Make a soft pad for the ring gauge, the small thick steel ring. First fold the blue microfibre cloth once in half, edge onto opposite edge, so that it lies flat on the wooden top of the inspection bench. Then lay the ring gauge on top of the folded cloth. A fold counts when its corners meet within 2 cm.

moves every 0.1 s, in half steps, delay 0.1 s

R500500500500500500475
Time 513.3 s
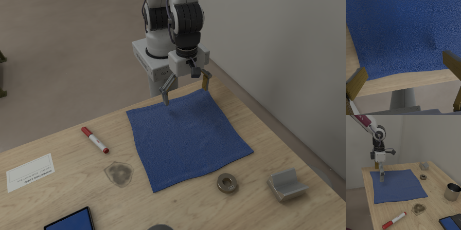C547 R509635396500600500411500454144

R511498511500502500500
R529496528499504502460
R550494547498506504460
R564492560498510506460
R570490566498510506460
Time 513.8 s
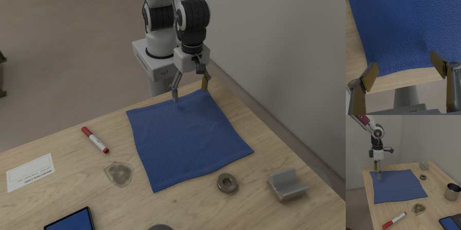C547 R515634402498600499410498457091

R572490570498512506460
R571490567498510504460
R565492562498510504473
R550494545
R528498527
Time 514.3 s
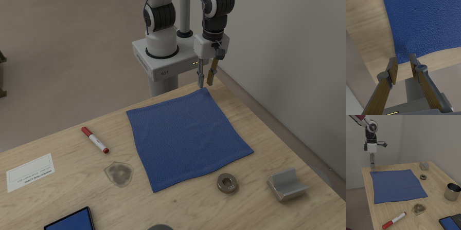C547 R530632415494600497407494464026

hold
R503500503
hold
hold
R496514500500506500500
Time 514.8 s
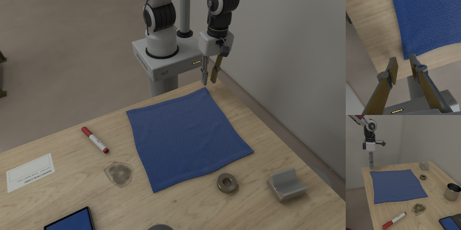C547 R531632416494600498407494464026

R493530501500512500500
R491544501500514500500
R493546501500512500500
R496544500500508500500
R497540501
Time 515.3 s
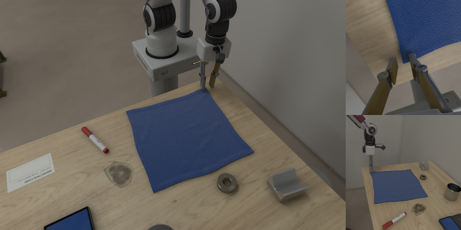C547 R530639416494600498404494471026

hold
R500514500
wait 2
R497508501500500500493
R494504499500500500486
R490504498
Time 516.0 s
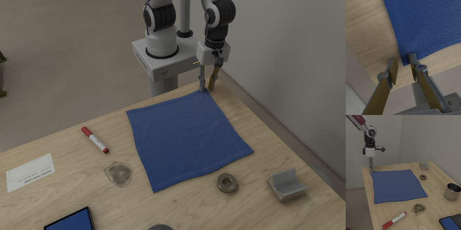C547 R530641416494600498404493472026

R488504497501500498474
R488504497
R488504497
R490504498
hold
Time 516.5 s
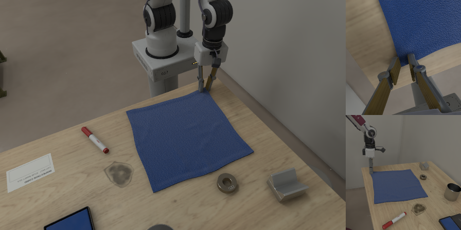C547 R527641415495600498404494472003

hold
hold
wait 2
R494480493
R488456486
R481434479
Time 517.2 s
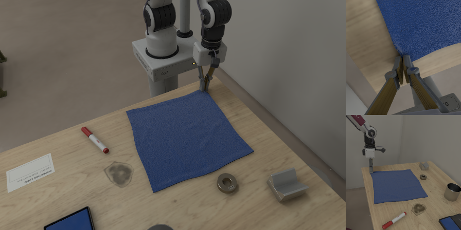C547 R526639415495600498404494472002

R475424472
R465420464496498498500
R455420457493498497500
R440420451490496493500
R427422447486496492500
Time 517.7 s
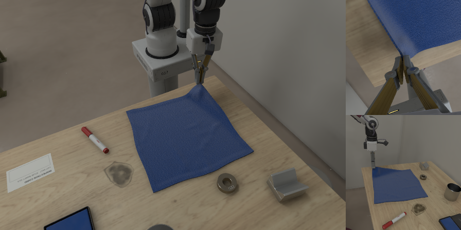C547 R517622406497600494404496471002

R410426446484496491500
R396434449483496493500
R382450450486496496500
R376466449490496498500
R372490454496494500500
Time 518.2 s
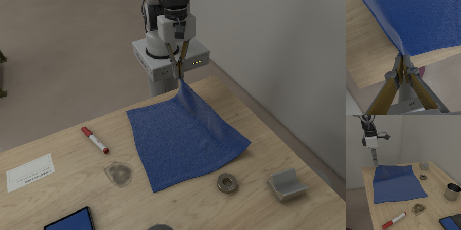C547 R498611397503599485405498469002

R375508462500494500500
R388524472504496502500
R406530480506498501500
R439524489506498502500
hold
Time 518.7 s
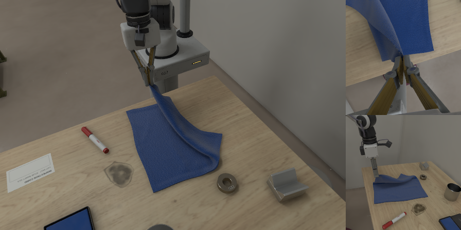C547 R475614392504599488406499466002

R492506499
R498502499
hold
hold
R476518494505498498500
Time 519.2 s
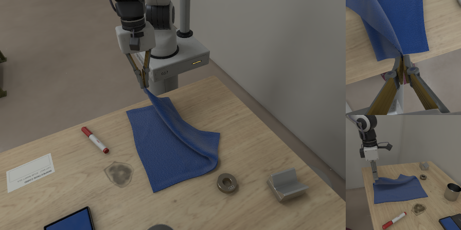C547 R474614392503599488406498466002

R455538489508498497500
R434562483513496495500
R432576482515498495500
R440584483516498498500
R453586489516498498500
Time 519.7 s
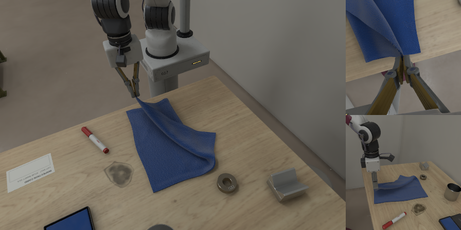C547 R463626389506600497407504464002

R469578491511498500500
R479566493509500499524
R489540495
R494518498
hold
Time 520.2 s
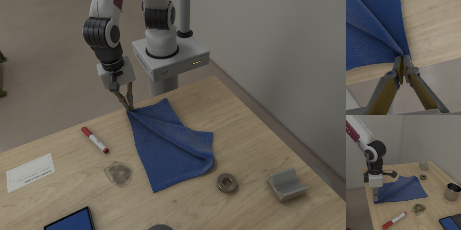C547 R459638388507600503407507464016

R500498500
hold
hold
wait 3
R508472497495496502500
R522446494488490502500
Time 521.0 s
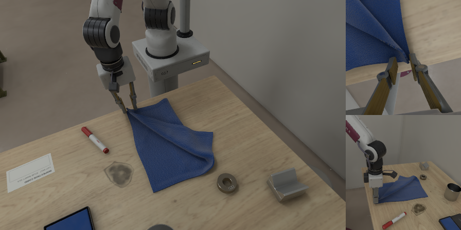C547 R459638388507600503407507464026

R558430481486474503500
R593436470484458502500
R625454457488444503500
R640470451490438504500
R648484448491436505500
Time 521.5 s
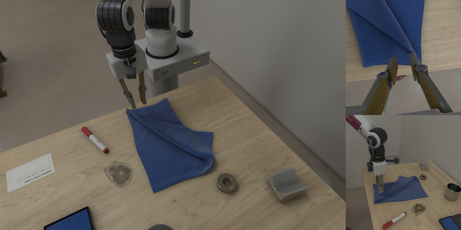C547 R474626382504600494418500443026

R650494449493434506500
R650504449493434506500
R650516449493434506500
R648528448493434506500
R643536450494436508500
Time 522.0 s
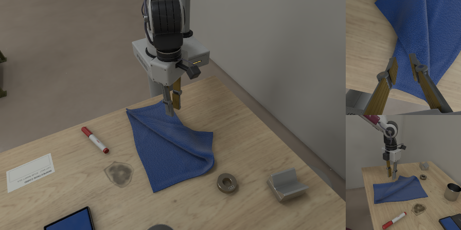C547 R504626371502600492453494412026

R628540454495442507500
R607538463495454507500
R567528476497470503500
R533514488
hold
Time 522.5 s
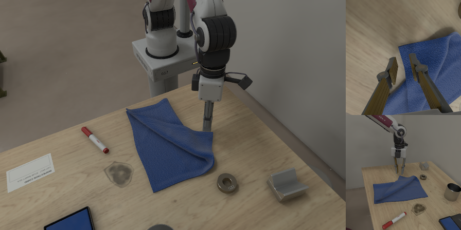C547 R527633362500599490487490401026

hold
R500500500
hold
R502510501502498501500
R503526503507496503500
R503542503509496504500
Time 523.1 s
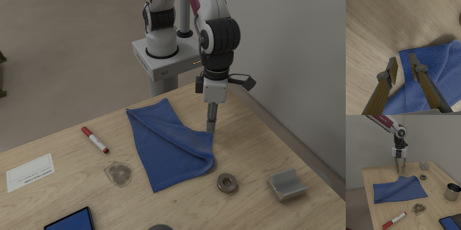C547 R527633362501599490487490401026

R501548503
R501540503
R499526502
R500512500500500500492
R500506496
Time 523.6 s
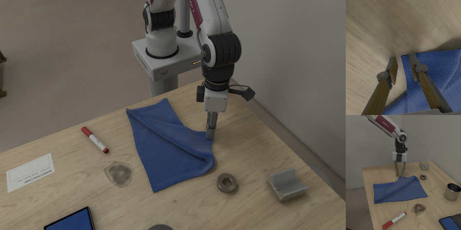C547 R528641363499600494489493401026

R499504491500500500485
R498504488
R498504488500500500494
R498504488502500501494
R499504491
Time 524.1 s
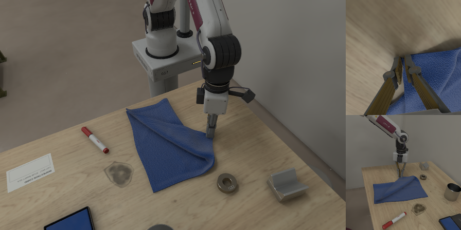C547 R527641361499600493489493401003

hold
hold
hold
R486480496496504498500
R472458495493508497500
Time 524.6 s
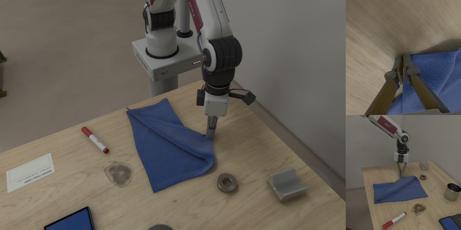C547 R527641360499600494489494401003

R458436486488514493500
R452428480488520493500
R445426466486530492500
R437428454486540492500
R429436437486552487500
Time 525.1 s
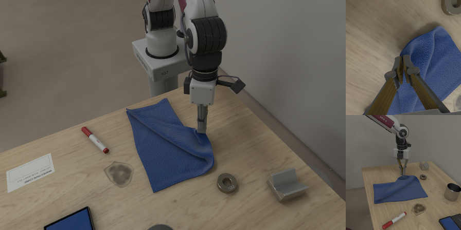C547 R516626354502599484469485406003

R424450424487560486500
R419472414488566482500
R420490407489568480500
R420502403492570479500
R420512401493570480500
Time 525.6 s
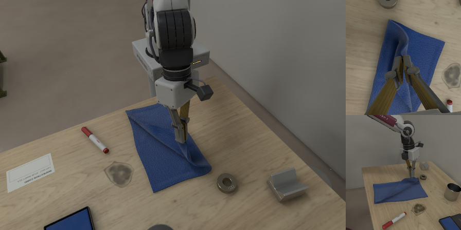C547 R501621339505597475432485428003

R426530403495564481500
R434548409497556481500
R449562422500544485500
R463570439500534489500
R478568456501522494500
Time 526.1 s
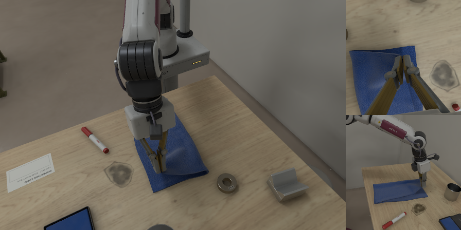C547 R488630321507596473409495459003

R488560471502512496523
R494538482501506498500
R497516492
hold
hold
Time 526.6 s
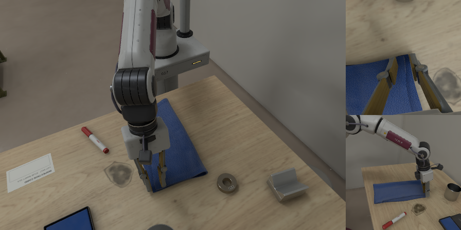C547 R486638317507596473407497465026

hold
hold
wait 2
R504474502498500499507
R514450502494500499536
R546430504490500498500
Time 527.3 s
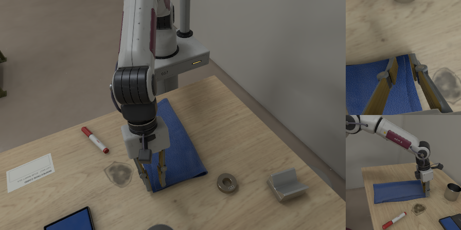C547 R487633318507595471407496465027

R581434504491500496540
R612450506493500495540
R630468505496500494525
R638488507
R638502507500498496500
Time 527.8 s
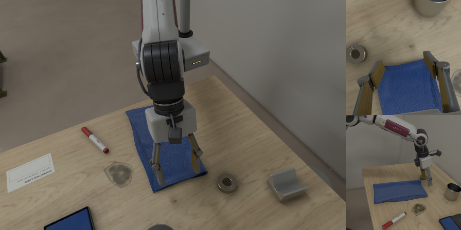C547 R508625318510594467406497465082

R632516506502498496500
R622528504
R601542504502500496500
R575548502
R545538502
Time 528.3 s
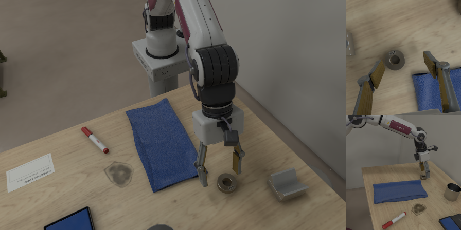C547 R531631319511594468407499464082

hold
R506506501
hold
hold
hold
hold
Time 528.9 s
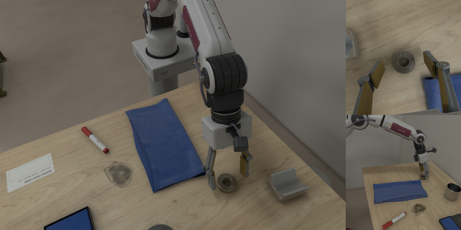C547 R534633319512594468407500464082

R498512504
R499524506
R499532508500498500500
R499530506
R499524506
hold
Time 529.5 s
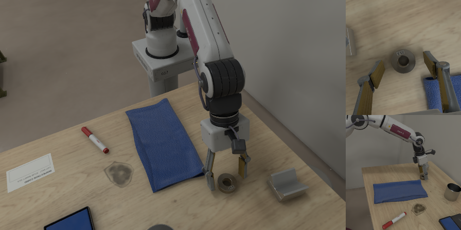C547 R534638320512594468407500464082

R501508503
hold
hold
R500500500500500500460
R500500500500500500460
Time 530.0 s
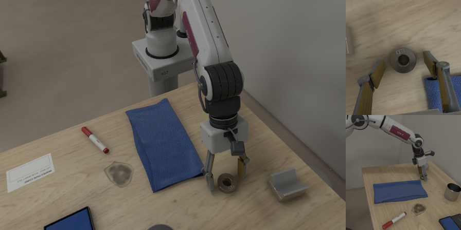C547 R534640320512594468407500464082

R498500499500500500460
R498500499500500500460
R500500500500500500460
R500500500500500500490
R500500500500500500490
R500500500500500500490
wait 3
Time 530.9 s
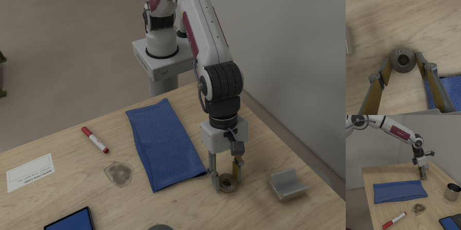C547 R534640320512594468407500464051

hold
R494474504
R487450510500502500500
R468434523500504500500
R450438540500506500500
R429452555500510500500
R415462566500512500500
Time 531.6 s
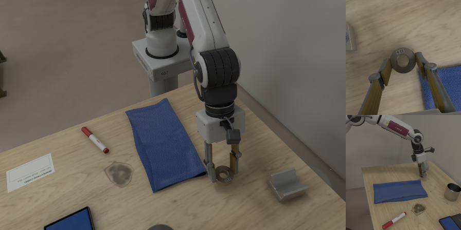C547 R527629326512594467406500466051

R402474578502514501500
R394480585502514501500
R389492588502516501500
R388502589502516501500
R392514586502518501500
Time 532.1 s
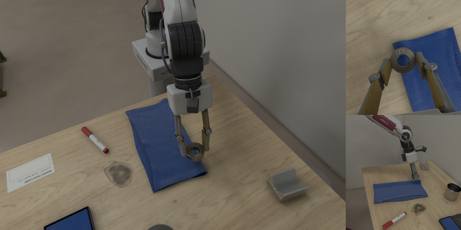C547 R508626341509594466403500475051

R395522584502518501500
R408534574502516501500
R424544561502514501500
R450550540
R474548521500506500500
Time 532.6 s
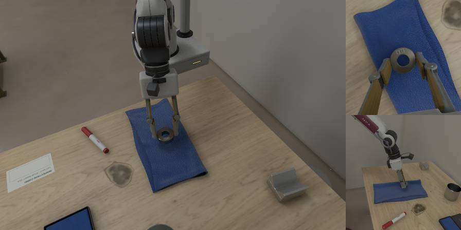C547 R489632357505594466401500486051

R490534509
hold
hold
hold
R500502500500500500518
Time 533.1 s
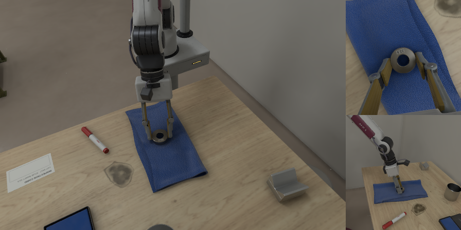C547 R487638358505594466401500488051

hold
hold
hold
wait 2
R500494500500500500512
R499472508
